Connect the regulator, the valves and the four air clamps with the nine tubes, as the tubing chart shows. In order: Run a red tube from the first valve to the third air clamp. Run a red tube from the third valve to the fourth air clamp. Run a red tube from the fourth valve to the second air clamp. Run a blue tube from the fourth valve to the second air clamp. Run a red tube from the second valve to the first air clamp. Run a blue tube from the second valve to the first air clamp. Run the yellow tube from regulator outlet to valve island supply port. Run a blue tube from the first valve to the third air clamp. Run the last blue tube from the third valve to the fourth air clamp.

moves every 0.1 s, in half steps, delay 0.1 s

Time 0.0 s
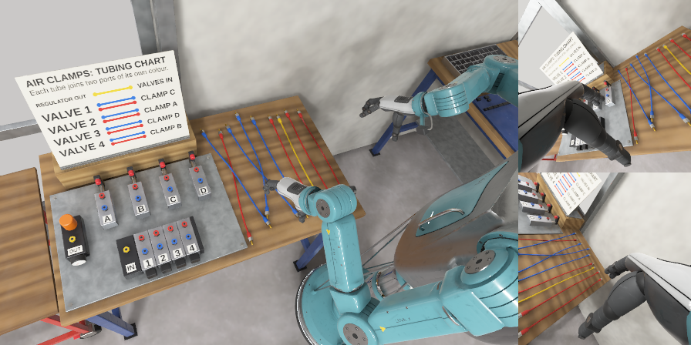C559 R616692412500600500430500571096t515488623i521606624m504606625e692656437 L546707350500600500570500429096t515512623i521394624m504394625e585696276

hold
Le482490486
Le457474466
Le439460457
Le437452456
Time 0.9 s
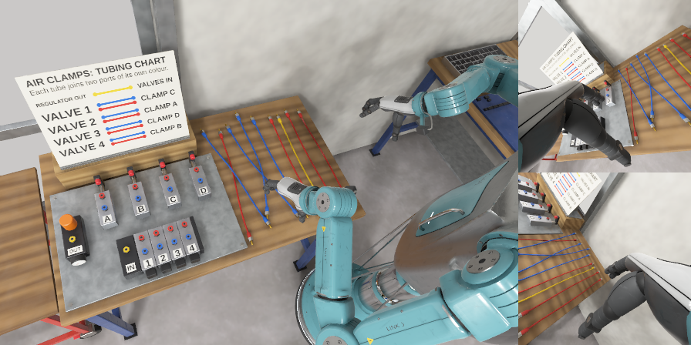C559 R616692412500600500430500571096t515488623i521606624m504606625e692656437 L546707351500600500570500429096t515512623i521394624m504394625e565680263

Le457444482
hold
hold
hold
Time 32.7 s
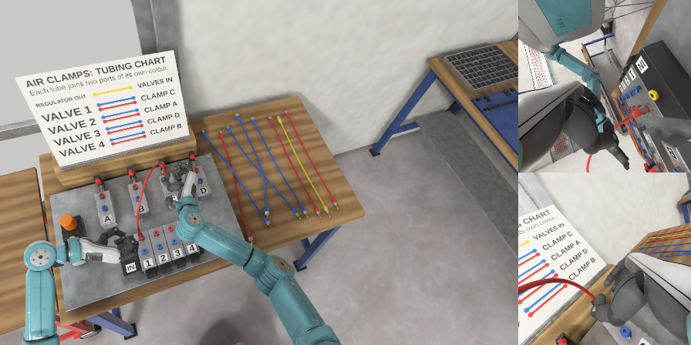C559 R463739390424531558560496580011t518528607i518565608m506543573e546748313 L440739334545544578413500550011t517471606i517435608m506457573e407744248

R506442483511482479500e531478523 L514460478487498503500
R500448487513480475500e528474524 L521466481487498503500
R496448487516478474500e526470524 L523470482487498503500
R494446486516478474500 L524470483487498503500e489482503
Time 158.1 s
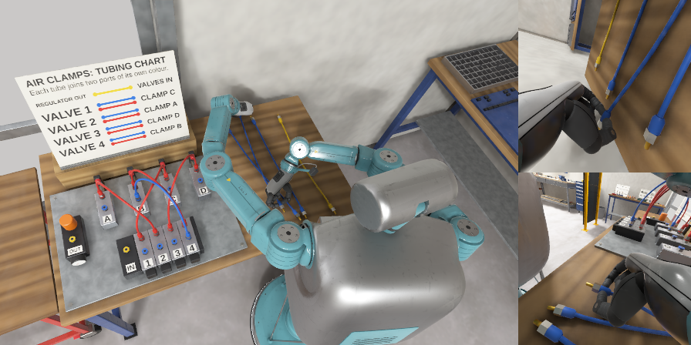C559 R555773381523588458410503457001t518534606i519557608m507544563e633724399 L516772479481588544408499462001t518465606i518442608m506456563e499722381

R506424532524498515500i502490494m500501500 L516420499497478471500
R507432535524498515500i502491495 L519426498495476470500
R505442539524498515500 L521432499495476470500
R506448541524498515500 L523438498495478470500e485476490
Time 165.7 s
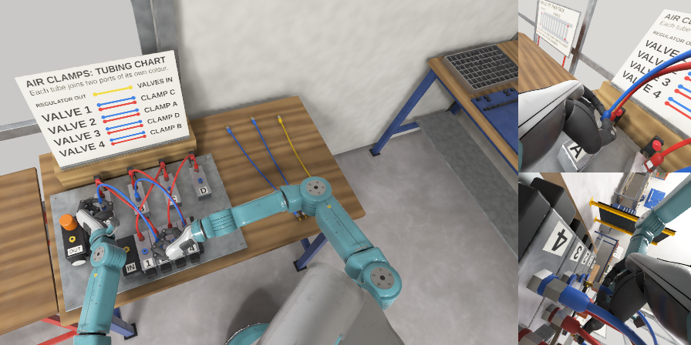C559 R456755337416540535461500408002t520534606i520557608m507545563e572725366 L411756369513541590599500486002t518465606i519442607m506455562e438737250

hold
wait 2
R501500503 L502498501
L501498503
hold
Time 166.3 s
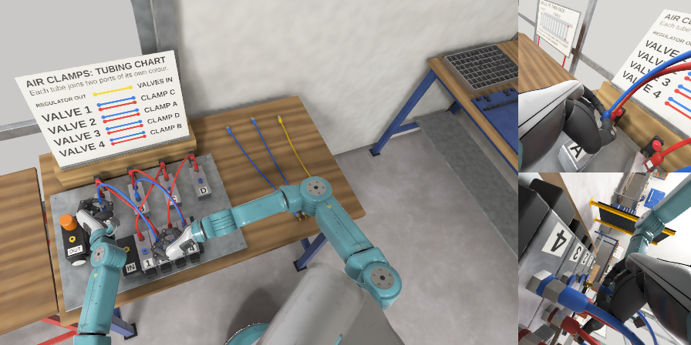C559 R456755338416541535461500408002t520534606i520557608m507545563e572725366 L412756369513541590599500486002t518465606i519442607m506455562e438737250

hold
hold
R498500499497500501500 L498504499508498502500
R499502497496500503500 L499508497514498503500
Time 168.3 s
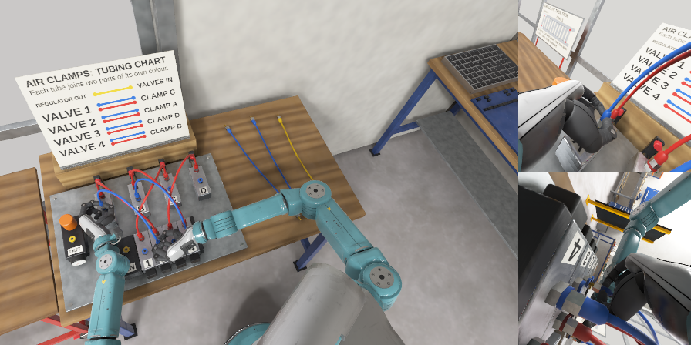C559 R456759337415539534461496408001t518535606i519556608m507545563e573729365 L411760368511529595599506487001t519465606i519442607m506455562e443746249

R498516504 L500516500
R499516502 L500518500
R501520503 L500522500
R500520504 L500524500
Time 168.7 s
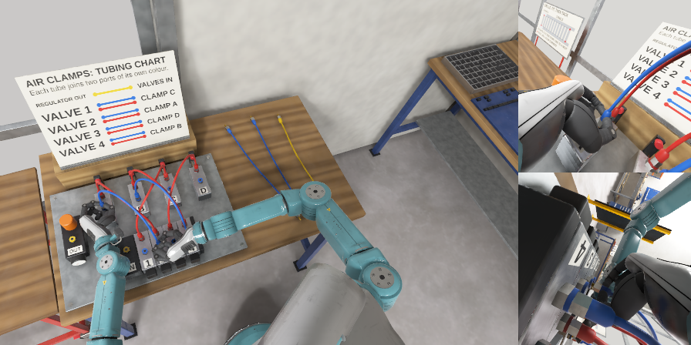C559 R456760337414539534462496408001t517535605i519557608m507545563e573730365 L411761368511528595599506486001t519464606i519442608m506455562e443747249

R498524504 L498526499e512518499
R498524504 L498528499e512520499
hold
hold
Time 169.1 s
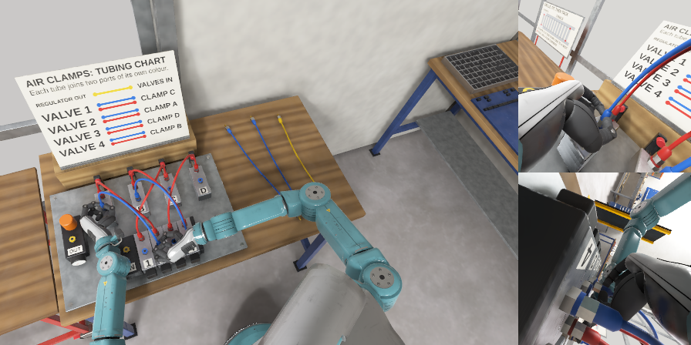C559 R456761337414539534462496408001t517535605i519557608m507545563e573731365 L411762368512528595599506486001t520464606i519442608m506455562e444749249

hold
R498510504 L500514500
R498506504 L500506500
R499500502 L500500500
R499496502e499492502 L500496500
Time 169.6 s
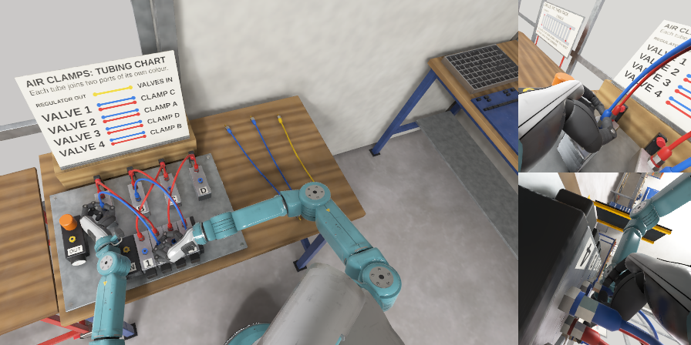C559 R456761337415540534461496408001t518535606i519557608m507545563e573731365 L411762368511529595599505487001t519464606i519442608m506455562e444749249

R499496502 L500494500
Rt503517491i503483488 Lt500486493i503517488
Ri504482488 Lt500491496i503513491m500500499
Rt503518490i504482487 Lt501489495i503515490
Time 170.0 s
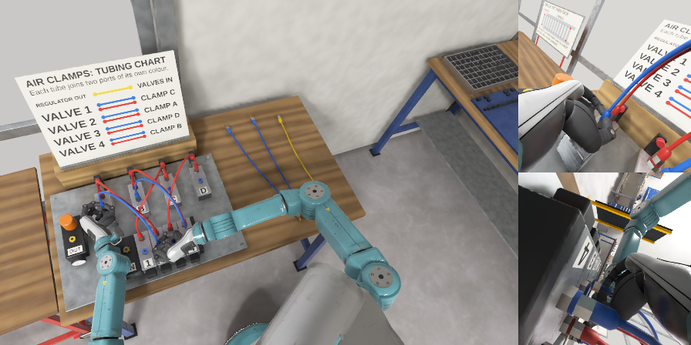C559 R456760337415540534461496408001t519535606i519556608m507545563e573730365 L411762368511529595599505487001t518464606i519442608m506455562e444748249

Lt501486493i503516488
Lt502484491i504518487m500500501
R500500500t501510495i502490494 L500500500t501492496i502510494m500500501
R500502500t499500500i500499500 L500504500t499500500i499500500m500500501
R498504499t500499500i500501500 L500506500500498500500t500501500i499499500m500500499
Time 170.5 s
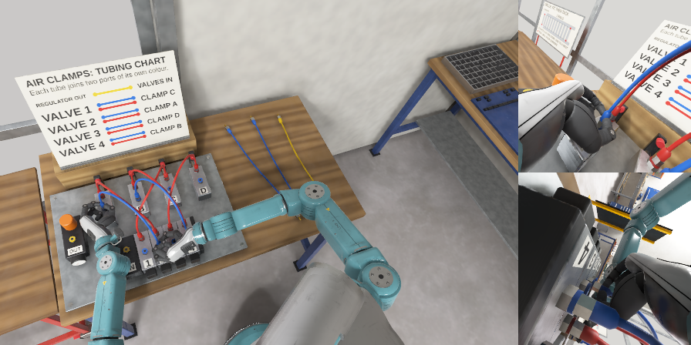C559 R456760337415540534461496408001t519534606i519556607m507545563e573730365 L411762368511529595599505487001t518465606i519442608m506455562e444748249

R498504499t500498500i500501500 Lt500502500i500498500m500500499
Rt500497500i500501499 Lt500502501i500498500
Rt501496501i500502499 L500504500t500503500i500497500
Rt500496500i499503500 Lt500503500
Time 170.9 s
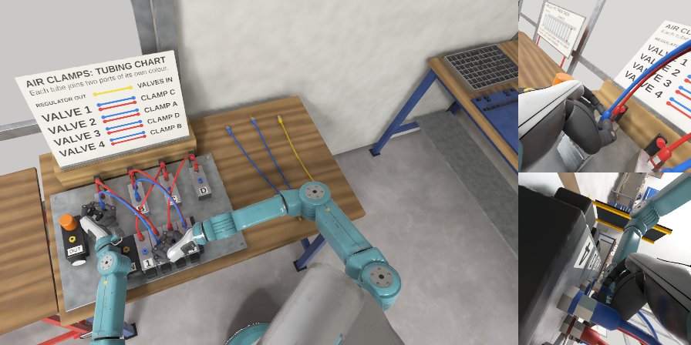C559 R456761337415539534461496408005t519532606i518559608m507545563e572730365 L411762368511529595599505487005t518467607i518440608m506455562e444749249

Rt500498500 Lm500500501
R505490498t500501499i500503500m500499502 L498488495t500500499i500499500m500501505
R513468496t499502500i500502500m500499506 L497468487t500499500m500502508
R523446490 L498446474m500501508
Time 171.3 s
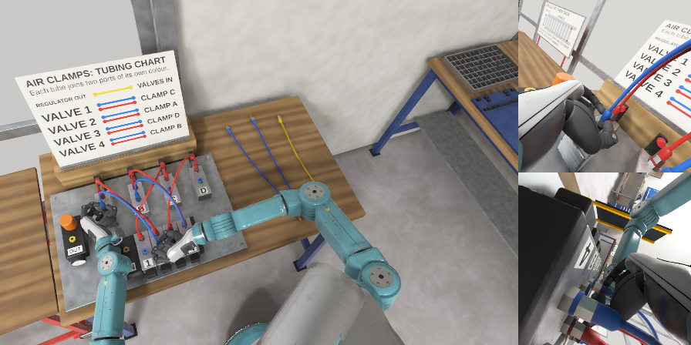C559 R457758337415540534461496408008t519530606i518562607m507544565e574730365 L411759367510529595599505488007t518469606i518437608m506456566e443748247

R535432484m500500506e526480516 L495432461m500501507
R542424479499500497500t499498500i499503500m500500506e527470518 L496422455499502502500t500503500i500497500m500500505e462452451
R545416478e525460517 L498412456498504504500i499497500e462442451
R538422475497500492500m500500504 L501408467493508510500e466436465
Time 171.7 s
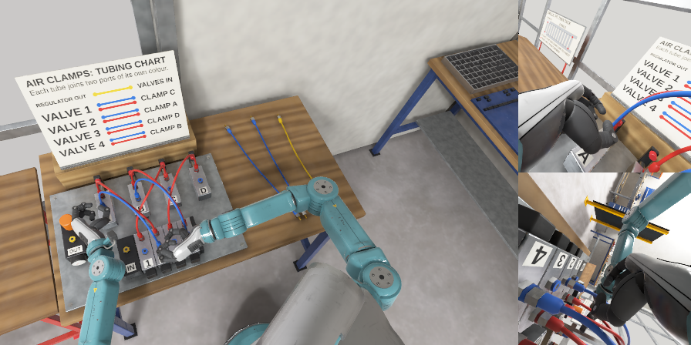C559 R464744334415540534461496408009t518530606i518564608m507544572e579724369 L410746360511529595599506487008t518470606i518436608m506457573e436738238

R525434470495500484500 L508408488487514520500m500500501e470428484
R513446466492498476500 L512408506484520526500
R508448466492498476500 L514408512482522527500
R508448466492498476500 L515408510481522528500
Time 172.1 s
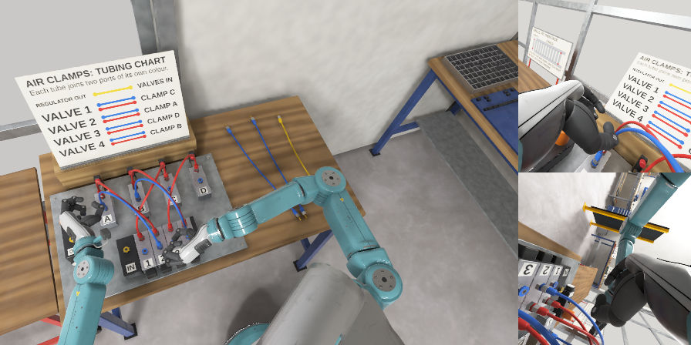C559 R469731327421552532461497408011t517529606i517566608m507544574e576711370 L413726358516540590595518475011t518472606i517434608m506457574e430723237

R509448464492498476500 L515408510481520528500
R509448464490500475500 L516408513481520528500
R508448466492500476500 L516410513482522527500e500422518
R508448466492498476500 L517410511482522527500e505420521
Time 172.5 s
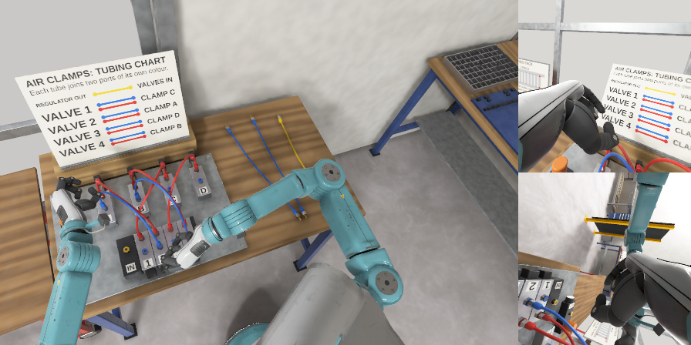C559 R472721319431567528461499408011t517529606i517566608m507544574e570699367 L416708360519555581585533458011t518472606i517434608m506457574e429707240

R508448466492498476500 L517408511483520529500
R507460472493500483500 L513428509486516522500
R505482487496500491500 L507466504492508512500
L502494501498502504500
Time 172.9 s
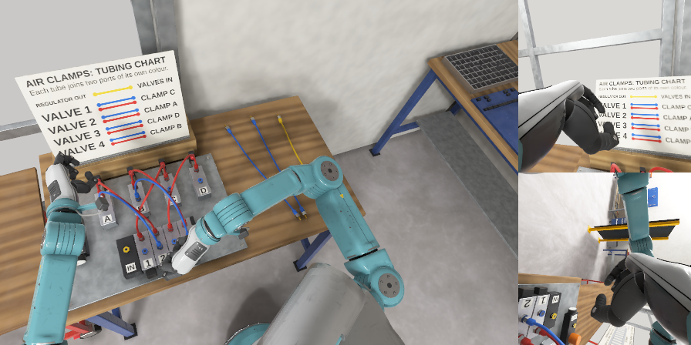C559 R474712313442577524462500407011t517529606i517566608m507544574e566691363 L419692361518567572572541444011t518472606i517434608m506457574e431696245

R497500501
L500500500
hold
B502499494
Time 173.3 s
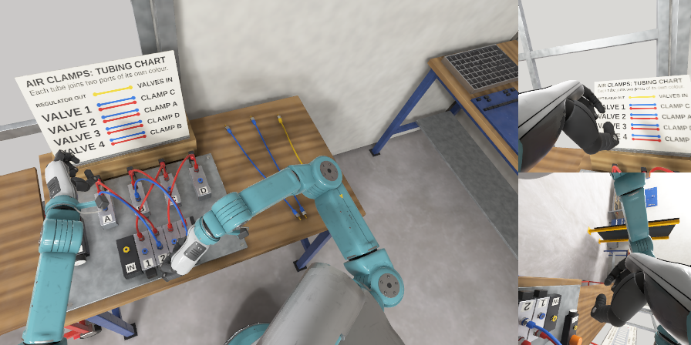C559 R474712313442578523462500407011t517529606i517566608m507544574e565691363 L419691361518567572572541444011t518472606i517434608m506457574e431696245

B506497484
B510495473
B514493462
B518491453
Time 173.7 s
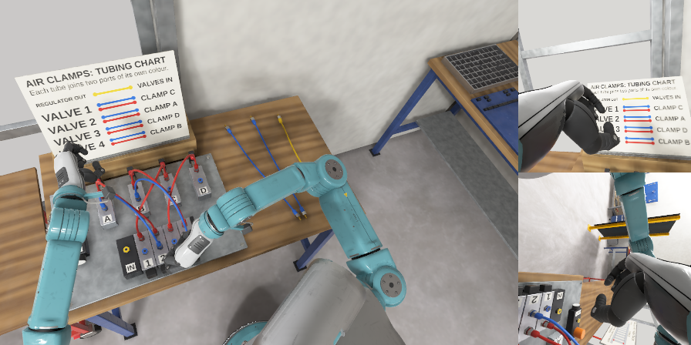C559 R477712322444578527457500410011t517529606i517566608m507544574e574691367 L426691373522567571568541440011t518472606i517434608m506457574e431697259

B520489444
B522487437
B525486431
B526486427
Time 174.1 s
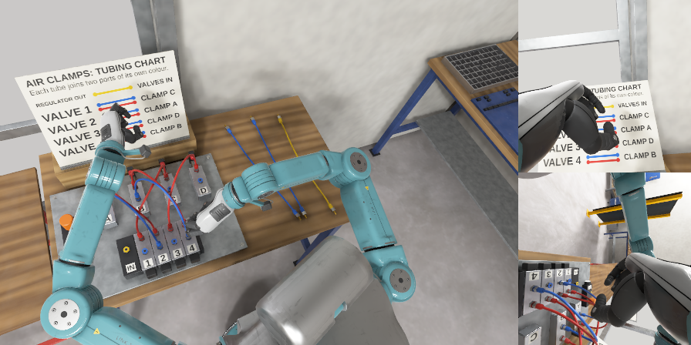C559 R491712347449578537441500419011t517529606i517566608m507544574e596691375 L450691407535567566556541428011t518472606i517434608m506457574e435696296

B527485424
B527485424
B527485424
B526485426
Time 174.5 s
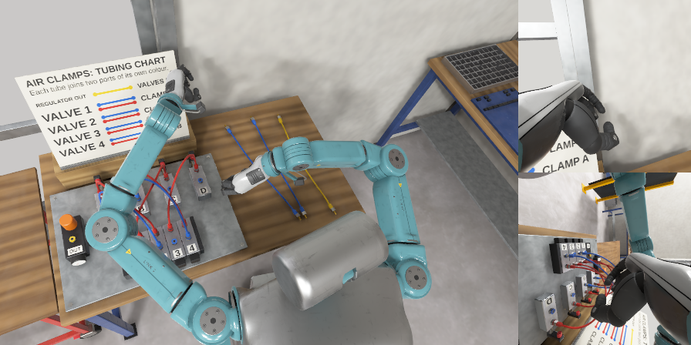C559 R520712378460578549422500437011t517529606i517566608m507544574e624691378 L495692447551567554536541416011t518472606i517434608m506457574e449696339

B525486431
B523488437
B520489443
B517491451
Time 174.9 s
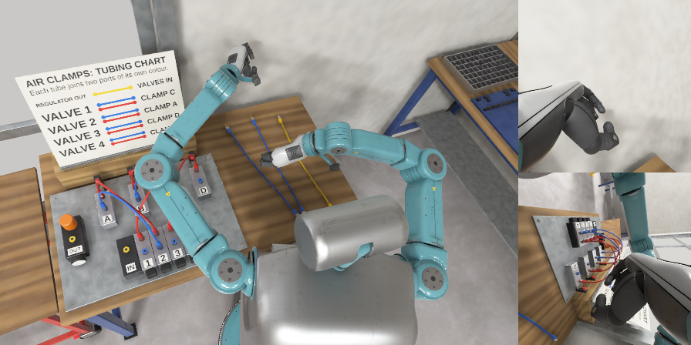C559 R546712397471578555411499454011t517529606i517566608m507544574e648691375 L536692468560567543518541411011t518472606i517434608m506457574e469696372

B514493461
B510495471
B506497482
hold
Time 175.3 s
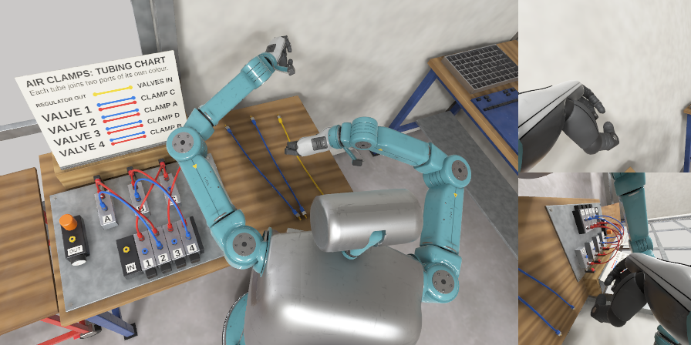C559 R559712403476578558407499462011t517529606i517566608m507544574e659692372 L555692475564567538510541409011t518472606i517434608m506457574e481696386

hold
hold
hold
hold
